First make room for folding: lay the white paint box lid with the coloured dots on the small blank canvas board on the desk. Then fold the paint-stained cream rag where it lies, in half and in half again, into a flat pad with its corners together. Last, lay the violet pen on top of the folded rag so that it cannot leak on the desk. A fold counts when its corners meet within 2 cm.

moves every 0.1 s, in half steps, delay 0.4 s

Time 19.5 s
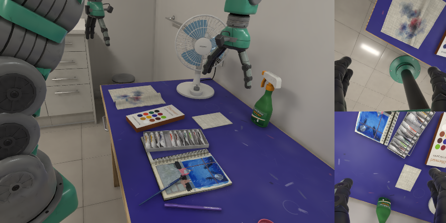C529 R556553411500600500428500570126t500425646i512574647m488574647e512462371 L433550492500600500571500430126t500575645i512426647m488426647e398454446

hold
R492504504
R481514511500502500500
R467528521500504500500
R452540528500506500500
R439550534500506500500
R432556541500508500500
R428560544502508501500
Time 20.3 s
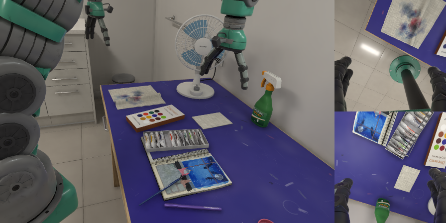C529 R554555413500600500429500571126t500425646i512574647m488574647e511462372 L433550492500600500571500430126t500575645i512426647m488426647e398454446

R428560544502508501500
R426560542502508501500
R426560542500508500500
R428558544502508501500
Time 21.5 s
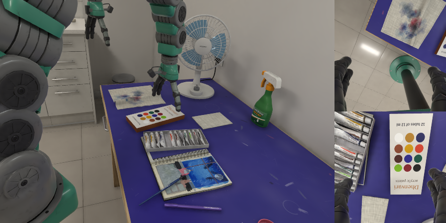C529 R510592439500600500442500582126t500425646i512574647m488574647e489476399 L433550492500600500571500430126t500575645i512426647m488426647e398454446

hold
hold
hold
R500500500
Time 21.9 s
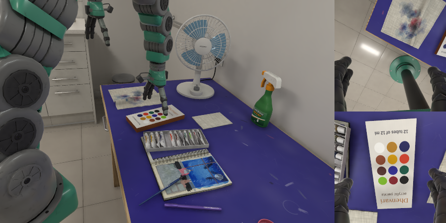C529 R500599445500600500445500584126t500425646i512574647m488574647e483481407 L433550492500600500571500430126t500575645i512426647m488426647e398454446

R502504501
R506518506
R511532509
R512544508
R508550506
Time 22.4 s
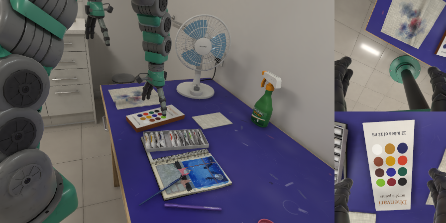C529 R500600445500600500445500584126t500425646i512574647m488574647e482482408 L433550492500600500571500430126t500575645i512426647m488426647e398454446

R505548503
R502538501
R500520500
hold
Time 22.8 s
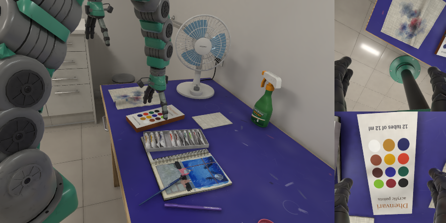C529 R501606446499600500445500584126t500425646i512574647m488574647e485487411 L433550492500600500571500430126t500575645i512426647m488426647e398454446

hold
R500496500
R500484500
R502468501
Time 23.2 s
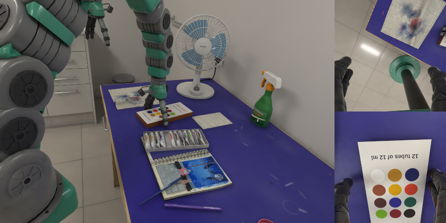C529 R502614447500600500445500584126t500425646i512574647m488574647e486493414 L433550492500600500571500430126t500575645i512426647m488426647e398454446

R507450507
R514442514500502500500
R530452527
R542470535500502500500
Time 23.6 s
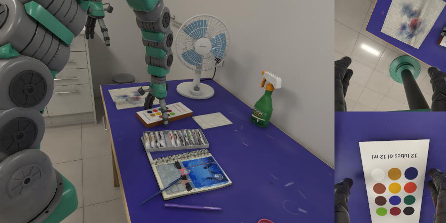C529 R502611447500600500445500584126t500425646i512574647m488574647e486492413 L433550492500600500571500430126t500575645i512426647m488426647e398454446

R540488534500502500500
R529498524
R517498514
hold
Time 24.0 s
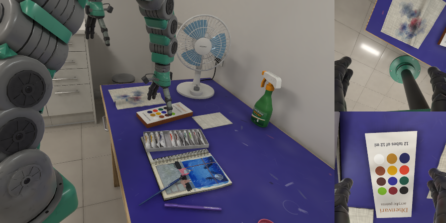C529 R507601451500600500446500584126t500425646i512574647m488574647e486485411 L433550492500600500571500430126t500575645i512426647m488426647e398454446

R500500500
hold
R500504500
R500516500
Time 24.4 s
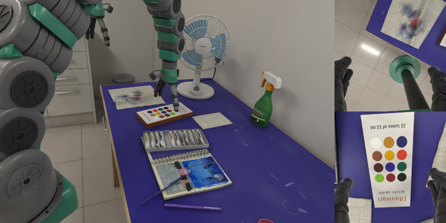C529 R512600455500600500446500584126t500425646i512574647m488574647e490487414 L433550492500600500571500430126t500575645i512426647m488426647e398454446

R498532499
R498546499
R498552499
R499546497
R500536500
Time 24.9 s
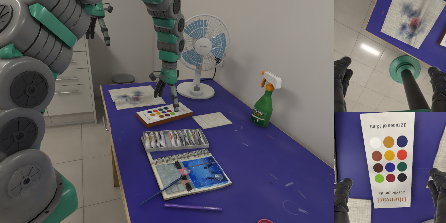C529 R512601455500600500446500584126t500425646i512574647m488574647e490488414 L433550492500600500571500430126t500575645i512426647m488426647e398454446

R502518501
hold
R500500500
hold
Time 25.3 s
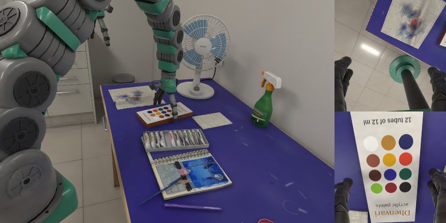C529 R512611455499600500446500584126t500425646i512574647m488574647e492495417 L433550492500600500571500430126t500575645i512426647m488426647e398454446

Rt500503500i500497500m500497500
Rt500508500i500492500m500492500
Rt500512500i500488500m500488500
Rt500511500i500489500m500489500
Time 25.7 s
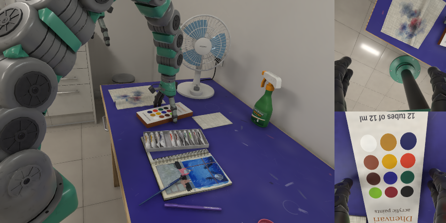C529 R512614455500600500446500584126t500425646i512574647m488574647e492497418 L433550492500600500571500430126t500575645i512426647m488426647e398454446

Rt500508500i500489500m500489500
Rt500506500i500490500m500490500
Rt500505500i500496500m500496500
Rt500497500i500499500m500499500
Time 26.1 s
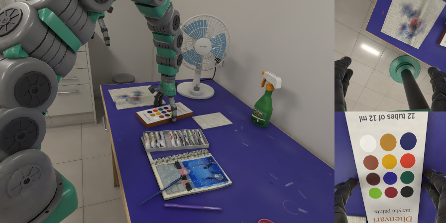C529 R512614455500600500446500584111t500435646i512563647m488563647e492497418 L433550492500600500571500430126t500575645i512426647m488426647e398454446

Rt500505502i500496501m500496501
Rt500512502i500490501m500490501
Rt500516502i500489501m500489501
Rt500517501i500485500m500485500
Rt500518501
